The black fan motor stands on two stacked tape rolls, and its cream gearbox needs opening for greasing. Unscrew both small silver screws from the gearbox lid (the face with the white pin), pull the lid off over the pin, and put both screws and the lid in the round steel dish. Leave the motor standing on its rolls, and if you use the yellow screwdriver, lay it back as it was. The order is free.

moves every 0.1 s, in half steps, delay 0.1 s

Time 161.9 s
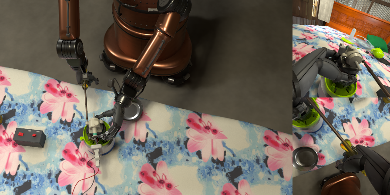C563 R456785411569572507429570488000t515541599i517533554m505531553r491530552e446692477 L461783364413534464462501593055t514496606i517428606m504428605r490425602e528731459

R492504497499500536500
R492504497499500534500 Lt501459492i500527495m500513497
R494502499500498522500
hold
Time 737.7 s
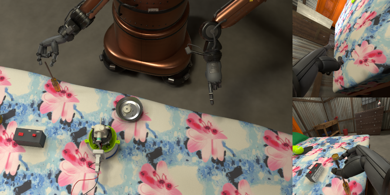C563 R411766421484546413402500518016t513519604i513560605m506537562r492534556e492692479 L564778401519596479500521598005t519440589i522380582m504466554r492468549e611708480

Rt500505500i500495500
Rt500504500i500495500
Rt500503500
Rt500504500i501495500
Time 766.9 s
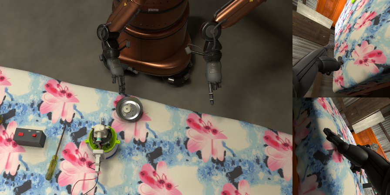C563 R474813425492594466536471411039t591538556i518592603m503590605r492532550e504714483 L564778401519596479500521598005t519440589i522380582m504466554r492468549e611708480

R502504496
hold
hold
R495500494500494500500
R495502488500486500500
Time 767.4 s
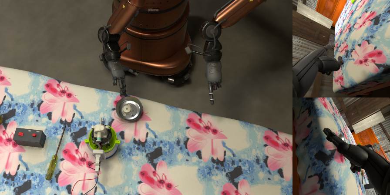C563 R475815424492594466536471412039t591538556i518592603m503590605r492532550e501715482 L564778401519596479500521598005t519440589i522380582m504466554r492468549e611708480

R497502486500486500500
R499502484502488500500
R502500482500490500500
R504500480500492500500
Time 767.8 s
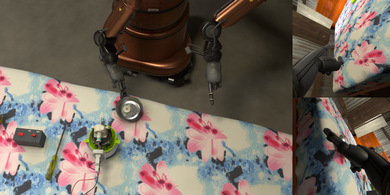C563 R474815421496594466545471415039t591538556i518591603m503590605r492532550e497716480 L564778401519596479500521598005t519440589i522380582m504466554r492468549e611708480

R508500475500494500500
R511498471498496498500
R513498469
R513500469
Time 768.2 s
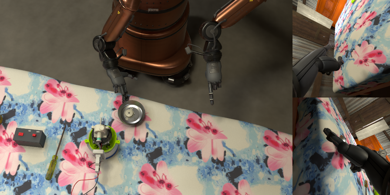C563 R476815415498594465549471418039t591538556i518591603m503590605r492532550e495717479 L564778401519596479500521598005t519440589i522380582m504466554r492468549e611708480

R513500469498500500500
R513500469496500498500
R513500469e477502492
R511500471
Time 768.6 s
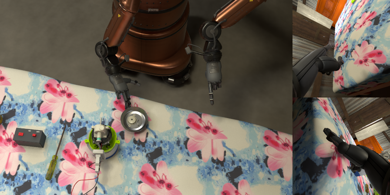C563 R479815408499593464549469418039t591538556i518591603m503590605r492532550e493719479 L564778401519596479500521598005t519440589i522380582m504466554r492468549e611708480

R508498481
hold
hold
hold
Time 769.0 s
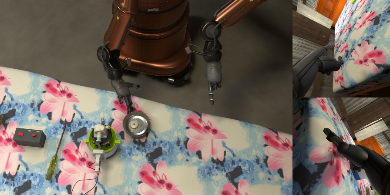C563 R481816404499593464549469418039t591538556i518591603m503590605r492532550e490719478 L564778401519596479500521598005t519440589i522380582m504466554r492468549e611708480

hold
hold
hold
hold
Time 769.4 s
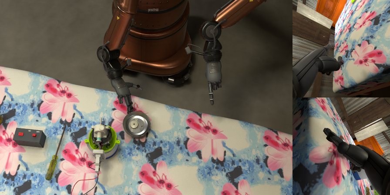C563 R481816404499593463549469419039t591538556i518591603m503590605r492532550e490719478 L564778401519596479500521598005t519440589i522380582m504466554r492468549e611708480

R505500490498500500500
R510500477
R513498469498500498500
R517498464496500498500
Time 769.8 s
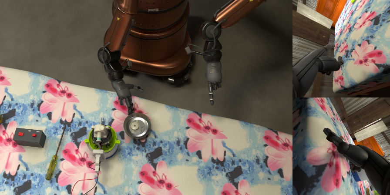C563 R482816401499593463549468419039t591538556i518591603m503590605r492532550e490720478 L564778401519596479500521598005t519440589i522380582m504466554r492468549e611708480

R517500462496498498500
R517500460496498498500
R517500460496500498500
R517500460
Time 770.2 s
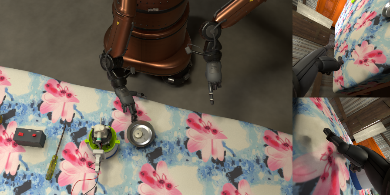C563 R486816393500592460549465420039t591538556i518591603m503590605r492532550e486725478 L564778401519596479500521598005t519440589i522380582m504466554r492468549e611708480

R515500463498500498500
R515500467
R513498471498500498500
R510498477
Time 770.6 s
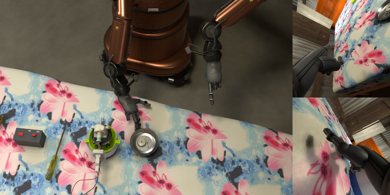C563 R490816385501591459549464420039t591538556i518591603m503590605r492532550e481732479 L564778401519596479500521598005t519440589i522380582m504466554r492468549e611708480

R503498488498500500500
R500498496
hold
hold
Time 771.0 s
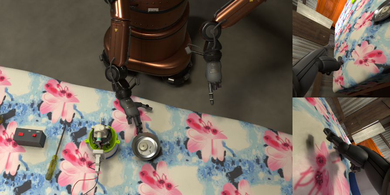C563 R491816382502591458549463421039t591538556i518591603m503590605r492532550e477737480 L564778401519596479500521598005t519440589i522380582m504466554r492468549e611708480

hold
hold
hold
hold
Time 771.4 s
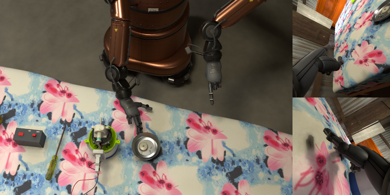C563 R491816382502591458549463421039t591538556i518591603m503590605r492532550e477737480 L564778401519596479500521598005t519440589i522380582m504466554r492468549e611708480

hold
hold
hold
hold
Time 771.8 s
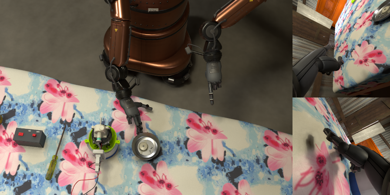C563 R491816382502591458549463421039t591538556i518591603m503590605r492532550e477737480 L564778401519596479500521598005t519440589i522380582m504466554r492468549e611708480

hold
hold
hold
hold
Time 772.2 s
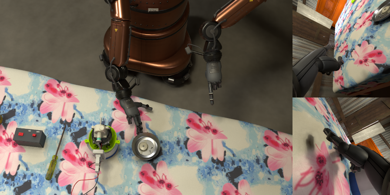C563 R491816382502591458549463421039t591538556i518591603m503590605r492532550e477737480 L564778401519596479500521598005t519440589i522380582m504466554r492468549e611708480

hold
hold
hold
hold
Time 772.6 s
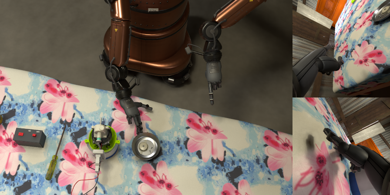C563 R491816382502591458549463421039t591538556i518591603m503590605r492532550e477737480 L564778401519596479500521598005t519440589i522380582m504466554r492468549e611708480

R493496515
R487492531
R484478542500504496500
R480464548499508492500e547428492
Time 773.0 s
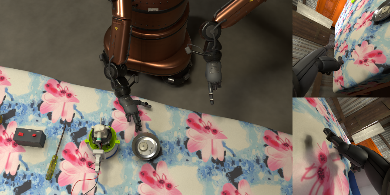C563 R490815385502591458548463421039t591538556i518591603m503590605r492532550e481731478 L564778400519596479500521598005t519440589i522380582m504466554r492468549e611708480

R479450554497510490500
R475444558497512490500
R475440560497512490500
R475440560497512490500
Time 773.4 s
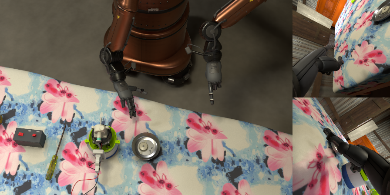C563 R485805396504590456540458418039t591539556i518591603m503590605r492532550e490714477 L564778401519596479500521598005t519440589i522380582m504466554r492468549e611708480

R473440563499510492500
R474440565499508492500e513436509
R474440565499508492500e515440513
R471440563499510492500e505440512
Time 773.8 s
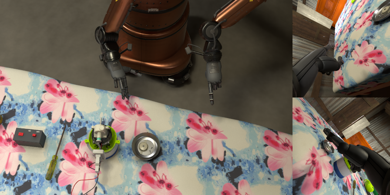C563 R479792410507588454530454417039t591539556i518591603m503590605r492532550e494698479 L564778401519596479500521598005t519440589i522380582m504466554r492468549e611708480

R473440563497510492500
R473440563497508492500
R473440563499508492500
R475444558499508494500
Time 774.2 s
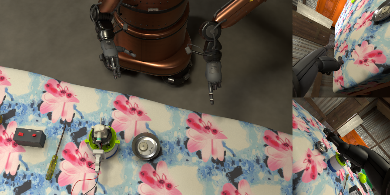C563 R473778424508587451521451416039t591539556i518591603m503590605r492532550e494685482 L564778401519596479500521598005t519440589i522380582m504466554r492468549e611708480

R485466537500504496500e499472510
R495490512
R500500500500500500500
hold
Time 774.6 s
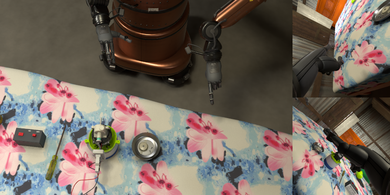C563 R469770433510587451517450415039t591539556i518591603m503590605r492532550e493678484 L564778401519596479500521598005t519440589i522380582m504466554r492468549e611708480

R500500500t497492510i502498501m502500500r500501505 Lt497516509i499514512m500502514r500503513
Rt484475529 Lt494556516i496540523m499480545r498484544
Rt462463541r500501504 Lt494564514i496525519m499451550r497445551
Rt436462537r500502503 Lt496553506i497513509m499444535r498440537
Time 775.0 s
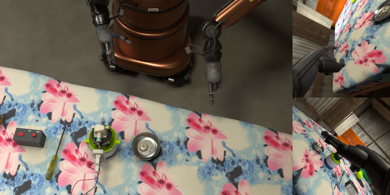C563 R469770432509586451517450415047t588530567i519590604m505590605r492532553e493678484 L564778401519596479500521598012t517456598i521394594m504468570r492471565e611708480

Rt440473520 Li499503502
Rr500501501 Lt500512497m500482499r500485499
Lm500493499r500495499
Rt490498499
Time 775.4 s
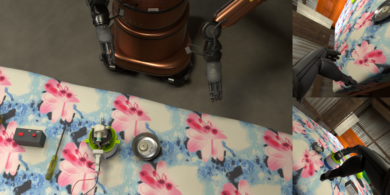C563 R469770432509586451517450415080t522491604i520589604m505590605r492534556e493678484 L564778401519596479500521598081t513508604i518410604m503413605r490413602e611708480

Lt500501500
Lr500499500
hold
hold
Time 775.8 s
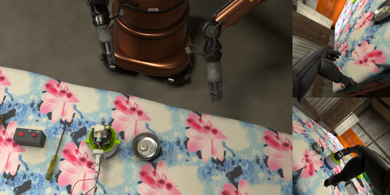C563 R469770432509586451517450415080t513489603i520589604m505590605r492534556e493678484 L564778401519596479500521598081t513511603i518411604m503410605r490410602e611708480

hold
hold
hold
hold
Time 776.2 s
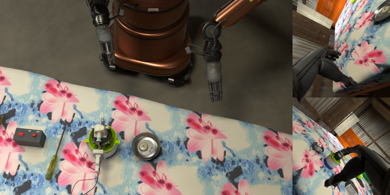C563 R469770432509586451517450415080t512489603i520589604m505590605r492534556e493678484 L564778401519596479500521598081t513511603i518411604m503410605r489410602e611708480

hold
hold
hold
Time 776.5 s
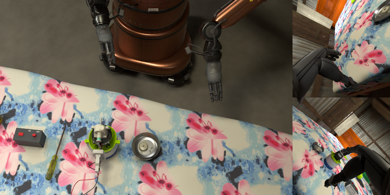C563 R469770432509586451517450415080t512489603i520589604m505590605r492534556e493678484 L564778401519596479500521598081t513511603i518411604m503410605r489410602e611708480

hold
hold
hold
hold
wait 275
done
